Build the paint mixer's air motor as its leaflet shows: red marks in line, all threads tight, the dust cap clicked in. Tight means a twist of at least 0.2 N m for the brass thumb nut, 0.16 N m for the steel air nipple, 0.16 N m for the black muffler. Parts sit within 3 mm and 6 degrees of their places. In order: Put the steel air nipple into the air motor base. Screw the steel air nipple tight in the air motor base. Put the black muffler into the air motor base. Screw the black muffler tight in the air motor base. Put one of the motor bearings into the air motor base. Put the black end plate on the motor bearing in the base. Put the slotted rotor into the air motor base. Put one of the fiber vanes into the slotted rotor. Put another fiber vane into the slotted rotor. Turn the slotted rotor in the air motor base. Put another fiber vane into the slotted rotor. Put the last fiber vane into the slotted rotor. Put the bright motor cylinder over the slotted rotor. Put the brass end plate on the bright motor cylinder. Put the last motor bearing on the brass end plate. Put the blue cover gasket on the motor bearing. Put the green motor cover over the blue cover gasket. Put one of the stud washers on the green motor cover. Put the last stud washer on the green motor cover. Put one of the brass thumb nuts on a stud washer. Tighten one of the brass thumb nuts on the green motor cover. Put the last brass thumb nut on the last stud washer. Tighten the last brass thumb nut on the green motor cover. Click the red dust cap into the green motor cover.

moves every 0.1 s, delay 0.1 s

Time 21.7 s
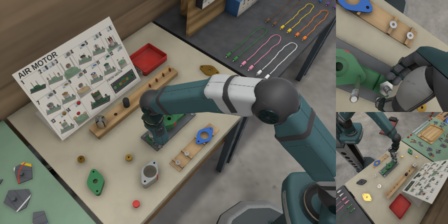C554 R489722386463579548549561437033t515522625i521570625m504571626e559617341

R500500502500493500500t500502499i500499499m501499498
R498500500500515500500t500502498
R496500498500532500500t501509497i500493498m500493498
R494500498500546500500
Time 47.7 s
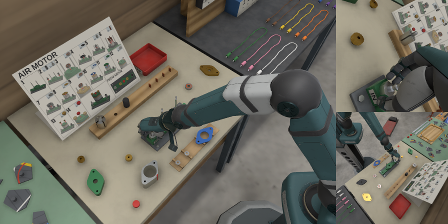C554 R488727385503599516405498532032t515524624i521572625m504571625e566610341

R500499500500500500500t500503500i500495500m500495500
Rt500499500i500494500m500494500
Ri500499500m500494500
Rm500497500
Rt501514497i499490497m500496498
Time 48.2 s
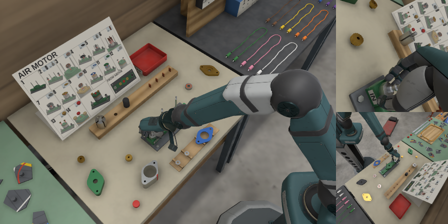C554 R488727385503599516405497532026t515525624i521569626m504564626e566610341

Rt503528491i499481494m501491496
Rt504537484i499473489m501487493
R501500500499501500500
R501500501495507501500t504536484i499472489m500487494
R501500502491512503500
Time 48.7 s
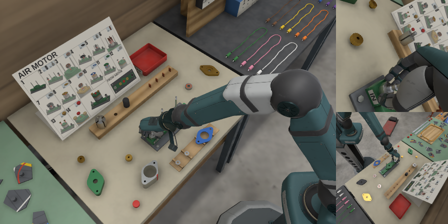C554 R488727385503599515406497534022t516529624i522569626m504563625e566610341

R501500502489516505500t504535485
R501501502488517506500i496471489
R501500502488518507500
R502501502489518507500t507535484i497476490m502488495
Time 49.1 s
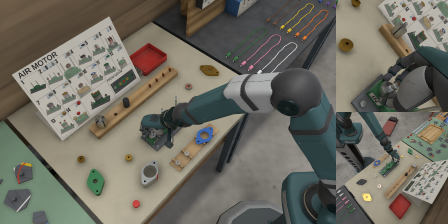C554 R488727386498600502414497552020t513529624i523566625m503562625e567610341

R503501503490517508500
R503501503491515507500t512535484i501479491m502486494
R502501502494510504500
Rt514535485m500485495
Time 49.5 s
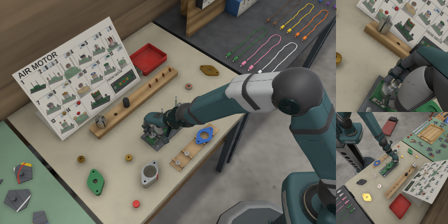C554 R488727385486599490429497570019t508530623i522563625m504564624e567610342

hold
Rt515535484
Rt512527490i497485494m500489497
Rt504510498i498495498m500496499
Rt500499500i500501500m500501500
Rt500497500i500503500m500504500
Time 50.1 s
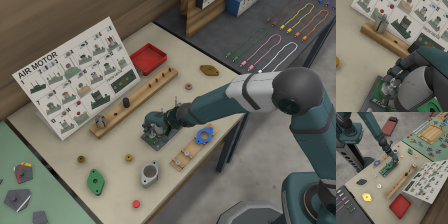C554 R488727386485598488431498572019t508529623i524563625m504564624e568610342

Rt500495500i501505500m500506501
Rt503486500i500514500m501516501
Rt505488500i498515500m501518501
Rt505492500i497509500m501518501
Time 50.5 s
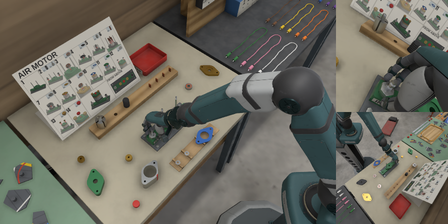C554 R488727386485598488432498573037t510520624i524573625m504573624e568610342

Rt504499501i498501501m500503501
Rm499496501
R500498500i499499500
R498486503m500496500
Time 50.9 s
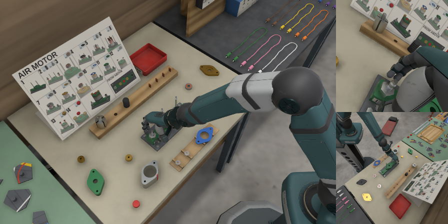C554 R488727386485598488432498573049t514516624i522578626m504581625e568610342

R496474506501499500500
R491467512502498499500
R484469518502498498500i500499500
R475479530503497497500
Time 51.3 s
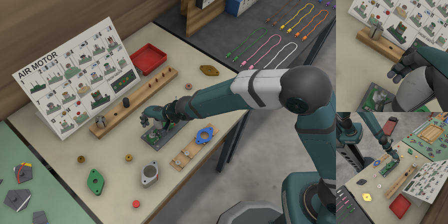C554 R487718388485598489431498572046t514516625i521577625m504577626e570608341

R469490539504496496500t501501500m500499500
R465497544505495495500
R464498545505494496500
R466500544506494496500
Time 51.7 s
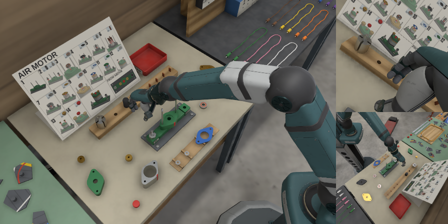C554 R475713403491599493427499568045t515517625i521577625m504577625e565615347

R470502542505494497500
R477505535505496498500
R485507526504497499500
R492511515
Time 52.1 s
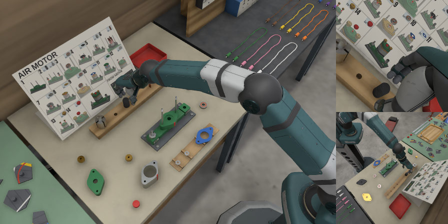C554 R462714421498600499421499562044t515517625i521577625m504576625e554633357

R496514507501499500500
R499511503
R500505501
hold
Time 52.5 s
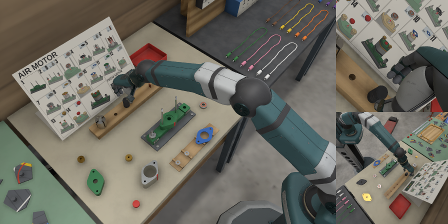C554 R460718424498600501420498560044t515517625i521577625m504576625e553637358

hold
R500506500
R501511499
R501515499
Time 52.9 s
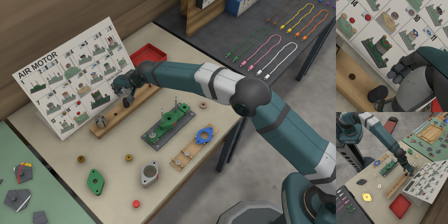C554 R461719424498600501420498561044t515517625i521577625m504576625e553637359

R500513500
R500509500
hold
R501501500
